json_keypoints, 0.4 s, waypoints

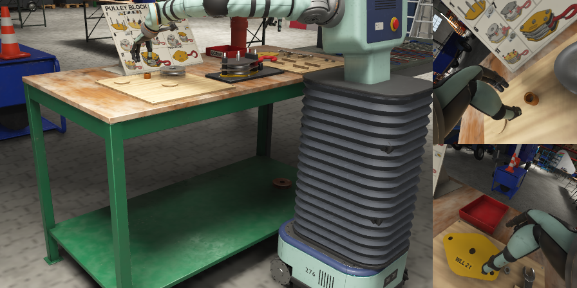R 632 -212 994, 0 44 -90, 100 0 0, 57, tips 13 -8 104, 13 86 105, 5 37 62. L 603 535 931, 0 0 -100, -98 -19 0, 44, tips 13 -11 104, 17 -67 105, 3 -68 105. Base. Camera -866 1477 1248, 70 -62 -35, -66 -75 1
{"right": {"points": [632.8, -264.4, 1101.5, 594.1, -212.3, 993.6, 670.8, -212.0, 993.5], "thumb": [12.8, -7.7, 104.1], "index": [12.7, 86.4, 104.7], "middle": [5.3, 36.7, 62.5]}, "left": {"points": [602.6, 534.7, 1051.1, 571.7, 528.8, 931.0, 634.1, 540.9, 931.2], "thumb": [13.2, -11.5, 104.4], "index": [17.3, -67.4, 105.1], "middle": [3.2, -67.8, 104.6]}, "base": [0.0, 0.0, 0.000]}

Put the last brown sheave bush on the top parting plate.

{"right": {"points": [633.0, -264.4, 1101.3, 594.3, -212.3, 993.3, 670.9, -211.9, 993.2], "thumb": [13.1, -7.4, 104.4], "index": [12.8, 86.0, 105.2], "middle": [5.3, 36.7, 62.1]}, "left": {"points": [606.4, 516.5, 998.7, 575.6, 510.9, 878.6, 638.0, 523.1, 878.8], "thumb": [13.2, -12.0, 104.4], "index": [17.3, -67.6, 105.1], "middle": [3.3, -67.0, 104.6]}, "base": [-0.1, 0.2, 0.000]}
